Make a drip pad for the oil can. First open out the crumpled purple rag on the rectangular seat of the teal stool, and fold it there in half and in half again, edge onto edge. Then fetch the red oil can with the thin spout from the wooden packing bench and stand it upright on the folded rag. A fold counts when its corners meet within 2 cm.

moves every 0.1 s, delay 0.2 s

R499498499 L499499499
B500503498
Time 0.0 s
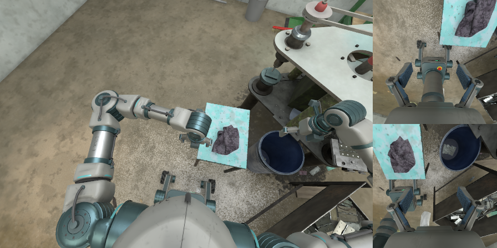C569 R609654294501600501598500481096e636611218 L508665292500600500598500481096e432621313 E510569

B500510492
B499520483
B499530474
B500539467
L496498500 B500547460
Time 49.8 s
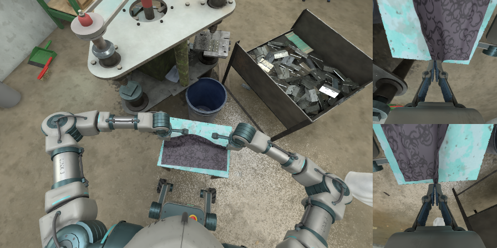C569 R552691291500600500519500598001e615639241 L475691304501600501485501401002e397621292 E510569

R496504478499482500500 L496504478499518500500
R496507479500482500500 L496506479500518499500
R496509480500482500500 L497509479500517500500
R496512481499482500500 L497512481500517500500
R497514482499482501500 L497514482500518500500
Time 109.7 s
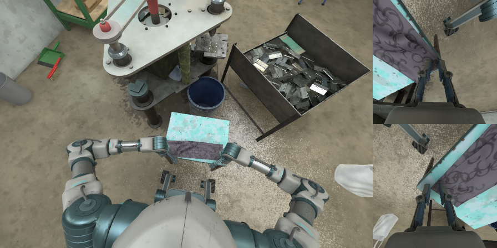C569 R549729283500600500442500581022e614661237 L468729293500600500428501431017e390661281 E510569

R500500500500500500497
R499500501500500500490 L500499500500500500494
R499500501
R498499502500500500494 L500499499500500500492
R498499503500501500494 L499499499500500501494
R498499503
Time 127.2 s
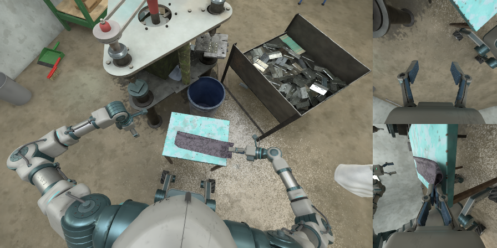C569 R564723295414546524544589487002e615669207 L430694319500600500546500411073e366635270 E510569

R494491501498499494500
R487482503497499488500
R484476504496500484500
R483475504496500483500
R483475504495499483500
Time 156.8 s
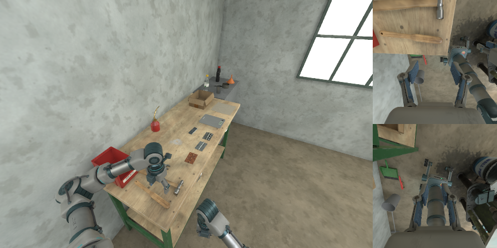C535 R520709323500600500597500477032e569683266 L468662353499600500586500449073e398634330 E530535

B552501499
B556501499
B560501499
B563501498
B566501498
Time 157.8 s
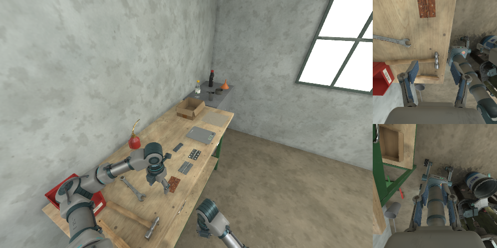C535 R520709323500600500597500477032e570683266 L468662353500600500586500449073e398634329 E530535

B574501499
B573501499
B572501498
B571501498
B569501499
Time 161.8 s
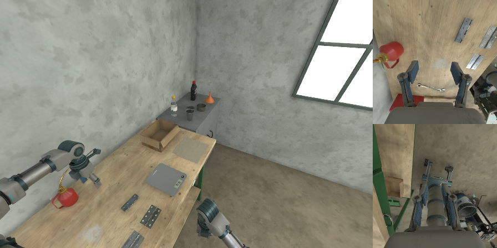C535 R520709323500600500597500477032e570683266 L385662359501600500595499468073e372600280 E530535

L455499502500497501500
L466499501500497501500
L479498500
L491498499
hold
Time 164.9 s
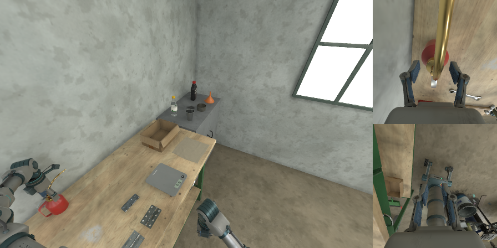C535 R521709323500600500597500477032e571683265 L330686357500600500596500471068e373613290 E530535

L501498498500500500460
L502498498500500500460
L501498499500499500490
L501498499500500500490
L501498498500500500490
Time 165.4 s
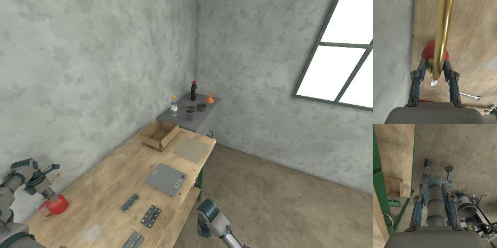C535 R521709323500600500597500477032e571683265 L330686357500600500596500471039e373613290 E530535

hold
hold
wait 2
L503484498
L505469497
L508459496
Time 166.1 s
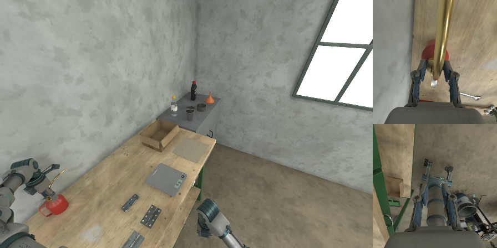C535 R521709323500600500597500477032e571683265 L330686357500600500596500471039e373613290 E530535

L514457495
L526464496501501500500
L539474497
L548484497500502499500
L551491498
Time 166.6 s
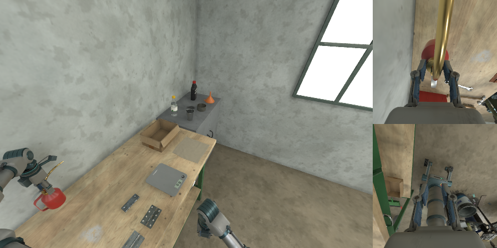C535 R521709323500600500597500477032e571683265 L337668356499600500596501471039e372605283 E530535

L552495498500502499500
L553495498500503499500
L553494498
L553494498500502498500
L553495499500502498500
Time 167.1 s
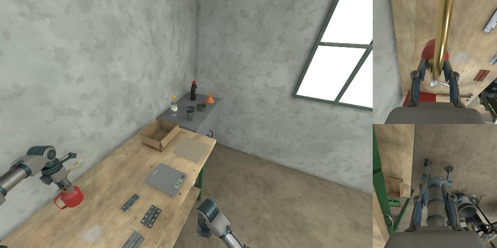C535 R521709323500600500597500477032e571683265 L363664355498600500594502467039e372599275 E530535

L553495499500502499500
L553495499500502499500e500506512
L553495499500502499500
L553494498500502499500
L554494498500502499500
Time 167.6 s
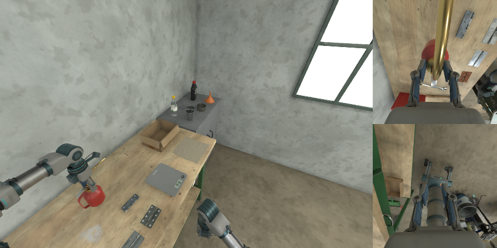C535 R521709323500600500597500477032e570683265 L391662355499600500593501464039e373598277 E530535

L554495498500503499500
L553495499
L553495499500502499500
L553494498500502498500
L553494498500502498500
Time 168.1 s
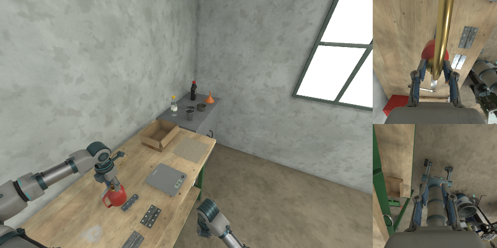C535 R520709323500600500597500477032e570683266 L419660354499600500592501460039e374602289 E530535

L552494498500502499500
L553495498500502499500
L553495498500502499500
L550495498500502499500e535541545
L545495498501502499500e534528536
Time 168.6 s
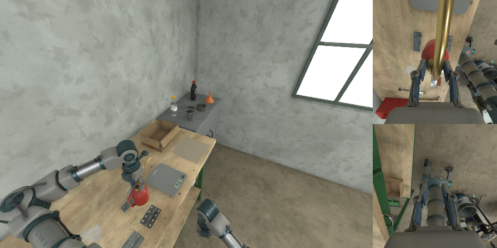C535 R520709323500600500597500477032e570683265 L447658353500600500590500457039e382619311 E530535

L534495497501502500500e526512525
L522496497e516501515
L510496498e506498506
hold
hold
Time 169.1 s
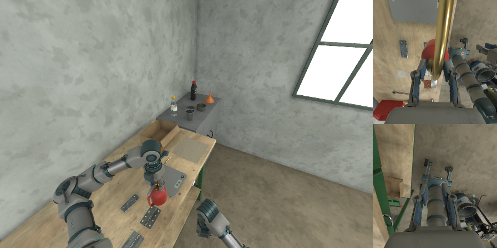C535 R520709322500600500597500477032e569683265 L467657353499600500589501454039e398632329 E530535

hold
hold
B497500500
B492500500
B485500500
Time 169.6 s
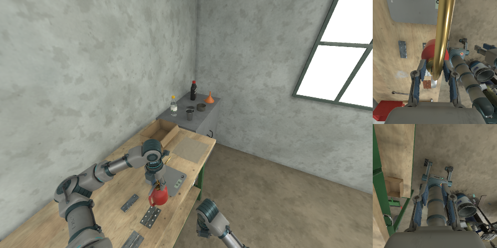C535 R520709322500600500597500477032e569683265 L467657353500600500589500454039e398632329 E530535

B479499500
B473499501
B467499501
B461499500
B456499500
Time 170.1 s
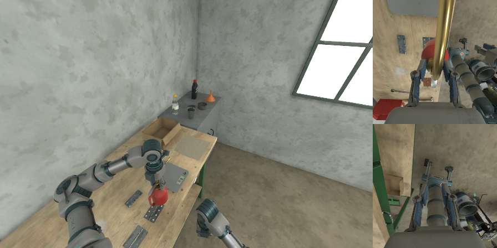C535 R520709322500600500597500477032e569683265 L467657352500600500589500454039e398632328 E530535

L500497497 B451499501
B447499501
B443499500
B439499500
B435499501
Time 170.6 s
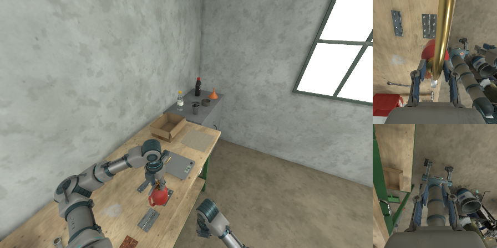C535 R520709322500600500597500477032e569683265 L467657353500600500589500454039e397632329 E530535

B432498501
B430498501
B429498501
B427499501
B427499500
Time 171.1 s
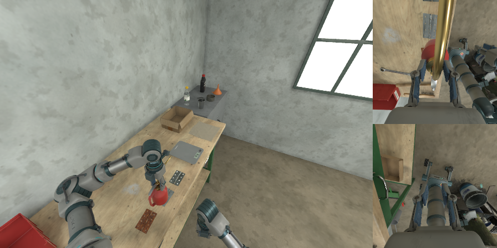C535 R520709322500600500597500477032e570683265 L467657353500600500589500454039e398632329 E530535

B427498500
B427498501
B427498501
B429499501
B432499501
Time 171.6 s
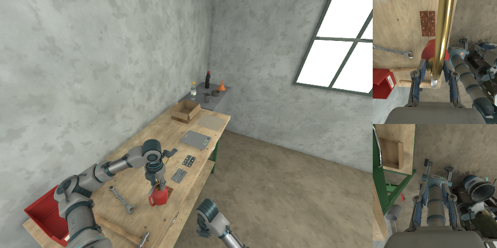C535 R520709322500600500597500477032e570683265 L468657353500600500589500454039e398632329 E530535

B434499501
B436498500
B440498500
B445499501
B449499501
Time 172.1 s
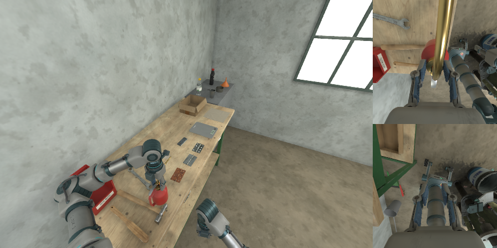C535 R520709323500600500597500477032e570683265 L468657353500600500589500454039e398632329 E530535

B453499500
B458499500
B464499501
B469499501
B475500500
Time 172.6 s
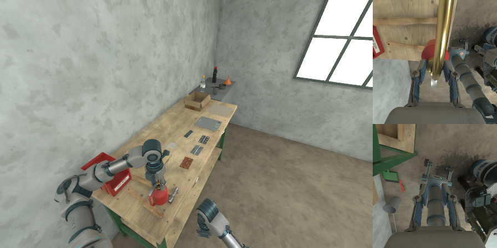C535 R520709323500600500597500477032e570683266 L468657353500600500589500454039e398632330 E530535

B481500500
B488500500
B494500500
B497500500
B493499500
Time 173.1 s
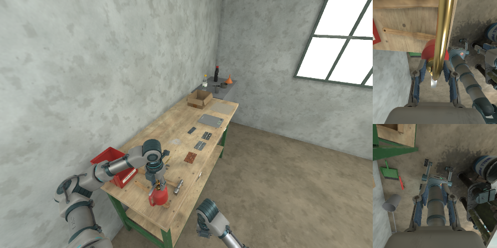C535 R520709323500600500597500477032e570683266 L468657353500600500589500454039e398632330 E530535

B487498501
B480497501
B474496502
B467495502
B461495502
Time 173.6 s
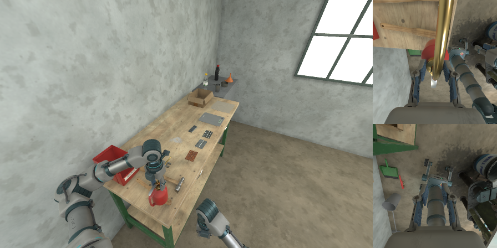C535 R520709322500600500597500477032e569683264 L467657352500600500589500454039e398632328 E530535

B455494502
B450493503
B445493503
B441493503
B437492504
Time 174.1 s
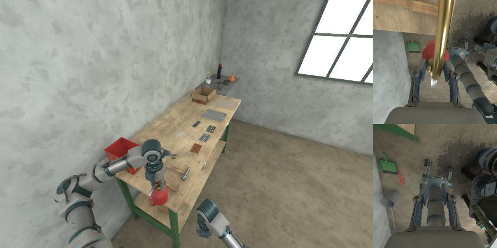C535 R520709322500600500597500477032e569683264 L467657352500600500589500454039e398632328 E530535

B434491504
B432490504
B430490504
B428490504
B428490504
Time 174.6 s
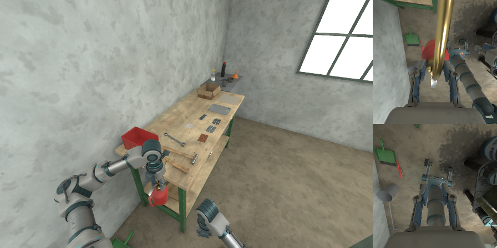C535 R520709322500600500597500477032e570683265 L468657353500600500589500454039e398632329 E530535

B428490504
B429491504
B430491504
B432491504
B435491504
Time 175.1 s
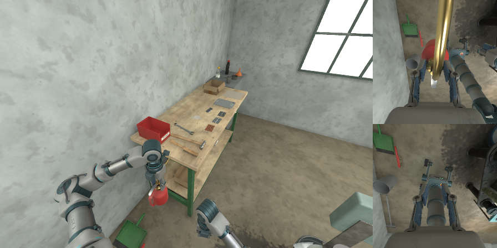C535 R520709323500600500597500477032e570683266 L468657353500600500589500454039e398632329 E530535

B438492503
B442492503
B447493503
B451493503
B456494502
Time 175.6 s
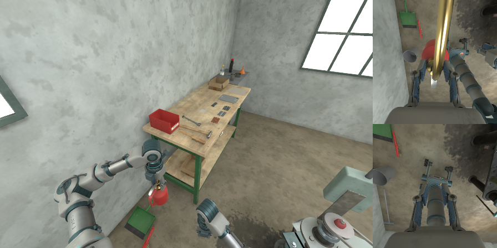C535 R520709323500600500597500477032e570683266 L468657353500600500589500454039e398632330 E530535

B462495502
B468496502
B474497502
B481497501
B488498501
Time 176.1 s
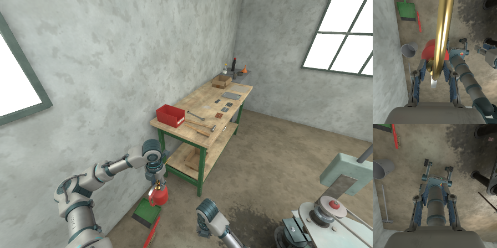C535 R520709323500600500597500477032e570683266 L468657353500600500589500454039e398632330 E530535

hold
B498499500
B495496500
B491491501
B488487502
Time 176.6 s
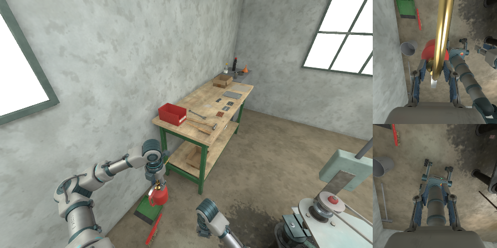C535 R520709323500600500597500477032e569683266 L467657353500600500589500454039e398632329 E530535

B484483502
B479479502
L503496497500500500500 B475476503
B472473504
B469469504
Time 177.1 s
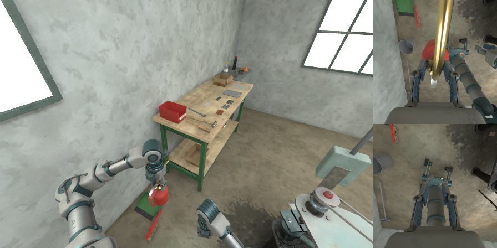C535 R521709321500600500597500477032e571683263 L469657352500600500589500454039e400632328 E530535

B465466504
B462464505
B460461505
B458458505
B455455505
